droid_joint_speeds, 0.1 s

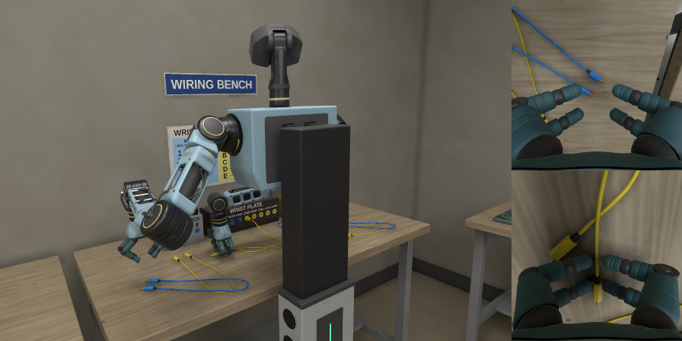R joints 38 -1 -83 74 37 -87 -96, 334 67 -7, -1 -8 -100, -99 15 0, 10, tips 19 -13 109, 19 14 109, -19 14 108, -19 -13 108. L joints -38 36 25 130 44 -102 -83, 245 393 102, -8 0 -100, 0 100 0, 34, tips 19 25 110, 19 -25 110, -19 -25 110, -19 25 109. Torso joints 859. Base. Camera -791 663 574, 81 -55 -19, -56 -83 -3

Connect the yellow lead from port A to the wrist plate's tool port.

[0.00, 0.00, 0.00, 0.00, 0.00, 0.00, 0.00, 0.99, 0.000, 0.015, 0.000, 0.000, -0.014, 0.000, 0.000, 0.042, 0.000, 0.000, -0.042, 0.000, 0.00, 0.00, 0.00, 0.00, 0.00, 0.00, 0.00, 0.69, 0.000, 0.000, 0.000, 0.000, 0.000, 0.000, 0.000, 0.000, 0.000, 0.000, 0.000, 0.000, 0.000, 0.000, 0.000, 0.00]
